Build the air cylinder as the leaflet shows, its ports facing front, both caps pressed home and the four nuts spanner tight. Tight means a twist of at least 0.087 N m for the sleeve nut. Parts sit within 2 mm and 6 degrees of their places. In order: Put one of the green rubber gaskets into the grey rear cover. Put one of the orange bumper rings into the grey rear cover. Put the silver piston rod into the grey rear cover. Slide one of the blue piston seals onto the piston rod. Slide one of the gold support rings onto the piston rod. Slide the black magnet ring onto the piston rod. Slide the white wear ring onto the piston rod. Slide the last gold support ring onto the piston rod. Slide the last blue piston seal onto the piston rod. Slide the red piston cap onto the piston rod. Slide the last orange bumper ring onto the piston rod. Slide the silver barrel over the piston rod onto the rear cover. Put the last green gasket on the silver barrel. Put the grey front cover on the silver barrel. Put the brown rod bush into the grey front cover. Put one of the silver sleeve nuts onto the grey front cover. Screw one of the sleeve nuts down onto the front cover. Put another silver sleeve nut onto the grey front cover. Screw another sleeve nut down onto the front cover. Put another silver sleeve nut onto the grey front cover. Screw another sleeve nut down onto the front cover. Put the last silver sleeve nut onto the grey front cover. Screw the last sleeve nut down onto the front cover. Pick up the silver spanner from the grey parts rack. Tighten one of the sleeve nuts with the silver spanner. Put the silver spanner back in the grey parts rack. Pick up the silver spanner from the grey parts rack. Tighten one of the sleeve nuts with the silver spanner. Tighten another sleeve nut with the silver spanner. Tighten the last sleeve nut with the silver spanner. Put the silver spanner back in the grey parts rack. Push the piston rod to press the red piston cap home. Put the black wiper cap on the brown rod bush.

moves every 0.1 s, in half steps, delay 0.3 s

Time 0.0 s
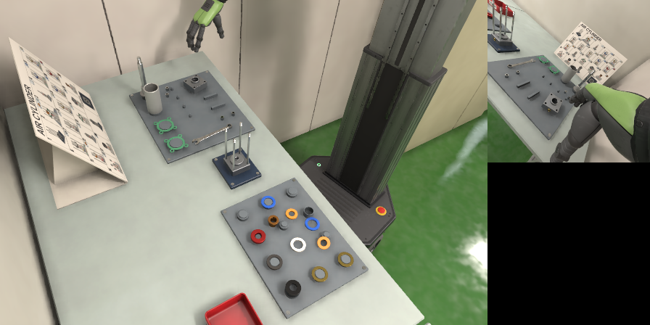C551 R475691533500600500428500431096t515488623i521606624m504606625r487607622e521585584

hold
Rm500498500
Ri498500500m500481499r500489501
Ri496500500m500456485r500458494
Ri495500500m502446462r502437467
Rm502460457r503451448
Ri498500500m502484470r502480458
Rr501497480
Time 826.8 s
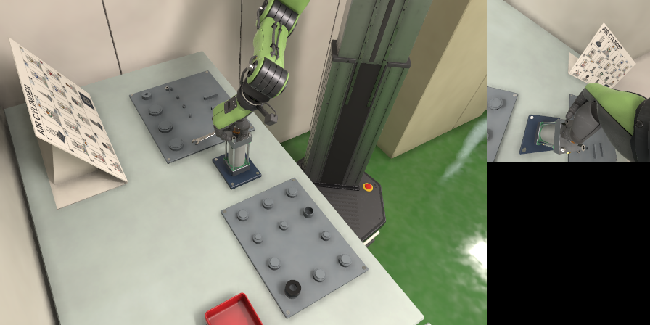C551 R498682414516596523402518492008t515530624i515563625m506544573r490540565e524638479

R501500499503468503500r500500501
R503500497503468503500
R503500497502468504500
R504500498502466504500t500501500i500498500
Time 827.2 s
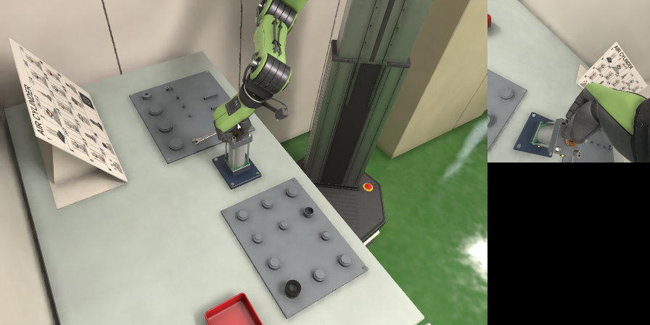C551 R498682415508596528407517468009t515530624i515564625m506544574r490540565e524638483

R503500500503472503500t500502500r500500499
R503502500503478503500t500500501i500499500r501500500
R501502499501488501500t500502500i500498500
Rt500506498i501493498m500500498r500501498
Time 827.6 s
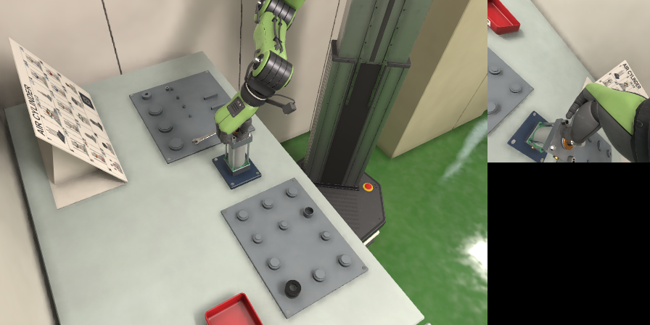C551 R498682414500595530415516450008t515530624i515564625m506544574r490540566e524638486

Rt501512496i502488496m500500497r500500497
R501500501500500500500t500500501i500500501m500500501r500500501
Rt500498501i500501501m500499502r500500502
Rt500503499i500496499m500499500r499500500
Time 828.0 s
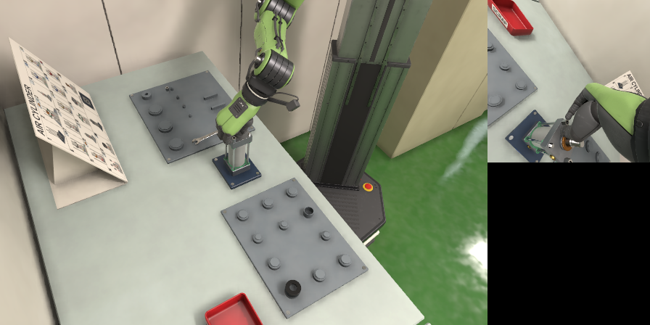C551 R498682414495595531420515442002t516535623i516559624m506544573r490541565e523638488

Rt501509497i502490496m500500497r500500497
R500500500t500507498i501491497m500500497
Ri501493498m500500497r500500497
Rm500500497r500500497
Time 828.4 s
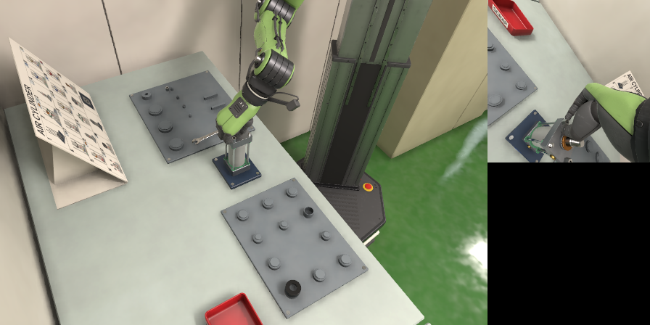C551 R498682414495595531420515442000t516536623i516559625m506543573r490540565e524638488

R501500501499506499500m500500497
R500500500499514499500t500507498i501493498m500500497r500500497
R499500501498522496500
R499500501498528496500t501507498i501492497m500500497r500501497
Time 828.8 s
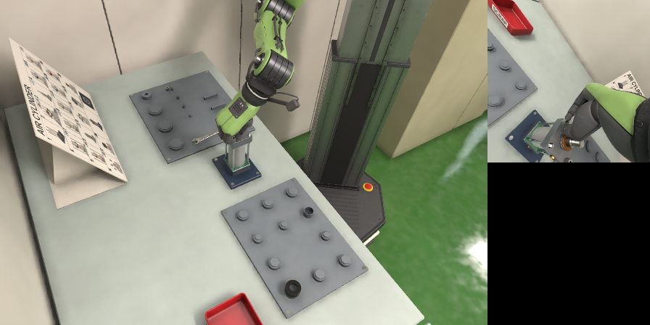C551 R498682414495595531420515442000t515536623i516558625m506543570r490540561e524638488

R499500501497532497500m500500497
R499500501497534497500i501491497m500500497
R499500501497534497500t501508498m500501498r500501499
R499500501497534497500
